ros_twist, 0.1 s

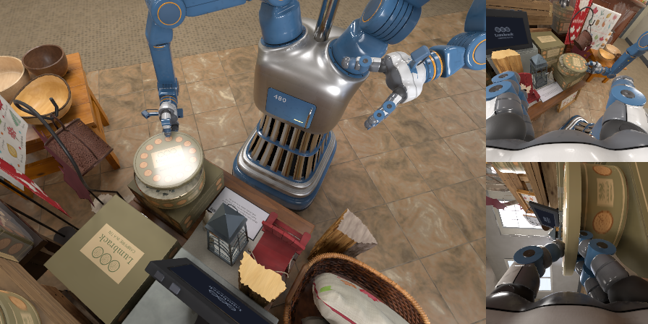R 492 -300 195, 80 60 -2, -2 -2 -100, 0, tips 0 -12 114, 15 9 118, -15 9 118. L 352 192 507, 61 -72 -33, -64 -70 32, 115, tips 0 72 116, 15 -71 117, -15 -71 117. Camera 863 170 915, -47 -24 -85, -48 87 2

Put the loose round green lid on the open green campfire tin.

right_twist: {linear: {x: 0.001, y: 0.001, z: -0.005}, angular: {x: 0.00, y: 0.00, z: 0.00}}
right_gripper: {position: 0.000}
right_thumb: {thumb_x: 0.000, thumb_y: 0.000, thumb_z: 0.000}
right_index: {index_x: 0.000, index_y: 0.000, index_z: 0.000}
right_middle: {middle_x: 0.000, middle_y: 0.000, middle_z: 0.000}
left_twist: {linear: {x: 0.000, y: 0.000, z: 0.000}, angular: {x: 0.00, y: 0.00, z: 0.00}}
left_gripper: {position: 0.115}
left_thumb: {thumb_x: 0.000, thumb_y: 0.000, thumb_z: 0.000}
left_index: {index_x: 0.000, index_y: 0.000, index_z: 0.000}
left_middle: {middle_x: 0.000, middle_y: 0.000, middle_z: 0.000}
